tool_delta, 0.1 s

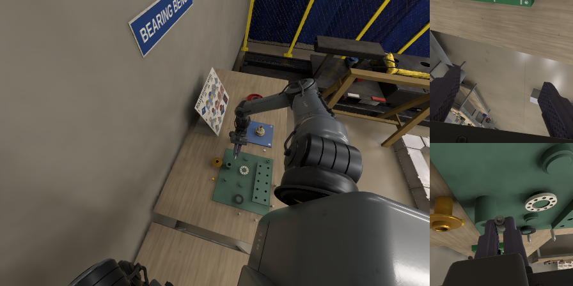R 132 808 385, -13 78 -60, 98 4 -17, 10. L -114 525 -222, 33 76 -56, 52 35 78, 94. Base. Head -66 60. Camera 1764, 0 87 50, 100 0 0

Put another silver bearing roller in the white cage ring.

R511520467505524489490 L500500500500500500500 B500500500 E500500
